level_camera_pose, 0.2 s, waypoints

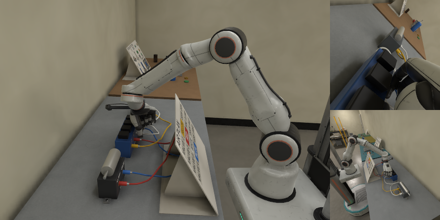R -92 613 1073, 14 99 -1, 7 0 100, 1, tips 22 50 155, 26 82 157, 9 64 89, -15 61 79, -32 59 73. Base. Camera 1509, 1 41 91, 100 -3 0
R477653518514599499507500600001t500500500i500500500m500500500r500500500l500500500 B500500500

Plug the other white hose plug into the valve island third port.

R477653518514599499507500600010t500491500i499509500m500499505r501497504l500499502
